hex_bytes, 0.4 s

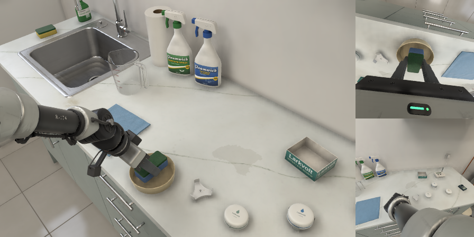R -134 716 600, 31 90 31, -71 0 70, 46. Camera 769, -5 67 74, 100 7 0

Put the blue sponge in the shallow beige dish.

86E7FC8C17FA8007F5A78
